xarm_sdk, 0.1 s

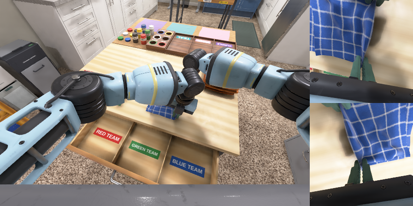R 621 -135 785, 3 8 -100, 35 93 9, 7. L 502 -97 783, 3 9 -100, -35 -93 -9, 6. Base. Head 0 53. Camera 199 0 1271, 61 0 -80, 0 -100 0
right.set_servo_cartesian([620.6, -134.9, 785.2, 174.8, -0.1, 159.6])
right.set_gripper_position(52)
left.set_servo_cartesian([502.0, -97.3, 783.1, -174.7, -0.1, -20.4])
left.set_gripper_position(48)
base.move(0.0, 0.0, 0.0)
head.move(0.0, 52.8)

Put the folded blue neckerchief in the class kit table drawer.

right.set_servo_cartesian([611.9, -158.9, 786.4, 175.5, -0.1, 159.4])
right.set_gripper_position(58)
left.set_servo_cartesian([495.0, -116.9, 784.0, -175.6, 0.0, -20.7])
left.set_gripper_position(39)
